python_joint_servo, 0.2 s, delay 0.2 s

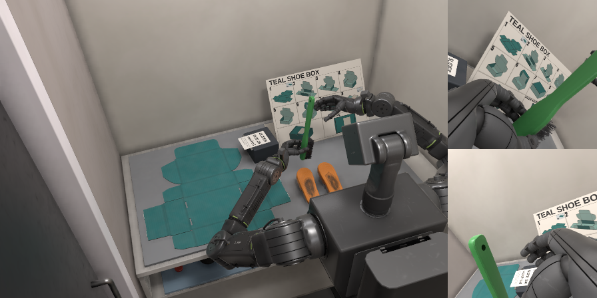R joints 52 50 -36 108 85 -44 66, 562 -108 314, -1 94 -34, 100 1 0, 73, tips 12 -4 105, 17 82 105, 3 82 106, -11 82 102, -23 82 88. L joints 35 28 -45 107 51 -29 85, 542 -42 188, 0 -99 -13, -100 -1 9, 23, tips 13 -26 104, 17 -61 105, 4 -61 104, -10 -60 102, -23 -58 92. Torso joints 729. Base. Camera -482 440 1203, 73 -13 -67, -26 -96 -9
right.servo_j([0.905, 0.867, -0.626, 1.886, 1.483, -0.776, 1.146])
right.gripper.move(0.073)
right.move_thumb(0.012, -0.004, 0.105)
right.move_index(0.017, 0.082, 0.105)
right.move_middle(0.003, 0.082, 0.106)
right.move_ring(-0.011, 0.082, 0.102)
right.move_little(-0.023, 0.082, 0.088)
left.servo_j([0.610, 0.494, -0.780, 1.861, 0.882, -0.499, 1.489])
left.gripper.move(0.023)
left.move_thumb(0.013, -0.026, 0.104)
left.move_index(0.017, -0.061, 0.105)
left.move_middle(0.004, -0.061, 0.104)
left.move_ring(-0.010, -0.060, 0.102)
left.move_little(-0.023, -0.058, 0.092)
torso.move(0.729)
base.move(0.000, 0.000, 0.000)

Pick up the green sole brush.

right.servo_j([0.882, 0.870, -0.590, 1.815, 1.639, -0.812, 0.879])
right.move_thumb(0.012, -0.003, 0.105)
right.move_middle(0.003, 0.081, 0.105)
right.move_little(-0.023, 0.082, 0.089)
left.servo_j([0.681, 0.579, -0.854, 1.868, 1.011, -0.457, 1.353])
left.gripper.move(0.008)
left.move_thumb(0.015, -0.057, 0.089)
left.move_index(0.017, -0.040, 0.098)
left.move_middle(0.003, -0.055, 0.102)
left.move_ring(-0.010, -0.055, 0.100)
